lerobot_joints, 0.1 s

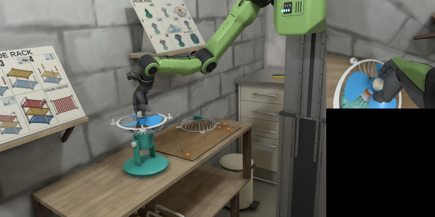R joints 20 32 78 -102 98, 475 -476 258, 9 11 -99, -32 -94 -13, 48, tips 16 15 124, 24 79 125, 6 78 125, -10 41 64. Torso joints 942. Base. Camera 1194 503 613, -63 -73 -27, -74 67 -7
{"j1.pos": 20.0, "j2.pos": 31.6, "j3.pos": 77.7, "j4.pos": -102.0, "j5.pos": 97.9, "grip.pos": 50, "thumb_x.pos": 15.5, "thumb_y.pos": 15.1, "thumb_z.pos": 124.0, "index_x.pos": 23.6, "index_y.pos": 79.3, "index_z.pos": 125.3, "middle_x.pos": 5.8, "middle_y.pos": 77.6, "middle_z.pos": 125.1, "ring_x.pos": -9.8, "ring_y.pos": 40.5, "ring_z.pos": 64.5, "t1.pos": 942.2, "forward.pos": 0.0, "left.pos": 0.0, "turn_left.pos": 0.0}

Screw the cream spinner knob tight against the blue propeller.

{"j1.pos": 15.6, "j2.pos": 32.7, "j3.pos": 82.9, "j4.pos": -93.9, "j5.pos": 76.7, "grip.pos": 50, "thumb_x.pos": 15.5, "thumb_y.pos": 15.0, "thumb_z.pos": 124.0, "index_x.pos": 23.5, "index_y.pos": 78.3, "index_z.pos": 124.8, "middle_x.pos": 6.8, "middle_y.pos": 78.6, "middle_z.pos": 125.1, "ring_x.pos": -9.8, "ring_y.pos": 39.9, "ring_z.pos": 65.9, "t1.pos": 942.2, "forward.pos": 0.0, "left.pos": 0.0, "turn_left.pos": 0.0}
